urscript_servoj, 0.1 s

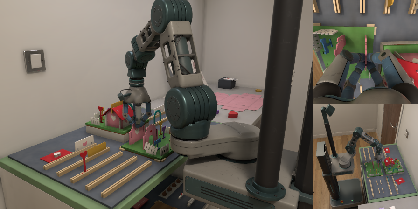R joints -52 79 16 112 -1 51 18, 483 -31 102, 2 0 -100, 71 -70 1, 4, tips 0 -11 157, 12 0 157, 0 11 157, -12 0 157. Torso joints 597. Base. Camera -152 761 470, 54 -80 -27, -83 -56 0
servoj([-0.9000, 1.3755, 0.2735, 1.9576, -0.0136, 0.8924, 0.3132])
rq_move(249)
set_thumb([0.000, -0.011, 0.157])
set_index([0.012, 0.000, 0.157])
set_middle([0.000, 0.011, 0.157])
set_ring([-0.012, 0.000, 0.157])
set_torso([0.597])
set_base([0.000, 0.000, 0.0000])

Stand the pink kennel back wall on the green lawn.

servoj([-0.9001, 1.3757, 0.2772, 1.9610, -0.0145, 0.8847, 0.3132])
rq_move(255)
set_thumb([0.000, 0.001, 0.150])
set_index([-0.007, 0.000, 0.145])
set_middle([0.000, -0.010, 0.145])
set_ring([0.008, 0.000, 0.145])
set_base([0.000, 0.000, -0.0001])
